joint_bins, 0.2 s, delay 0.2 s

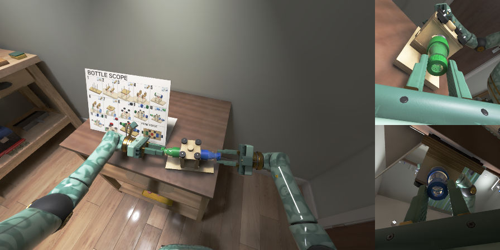R joints 17 14 -3 80 130 -99 79, 456 -112 826, 12 99 -8, -76 4 -64, 31. L joints 32 23 -21 63 148 -108 146, 471 128 827, -11 -99 -9, -85 5 52, 31. Torso joints 300. Base. Head 3 48. Camera 160 4 1334, 67 3 -74, 5 -100 0

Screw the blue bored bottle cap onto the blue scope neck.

132 134 119 125 134 131 169 69 123 123 138 132 120 126 93 69 129 128 128 128 128 128
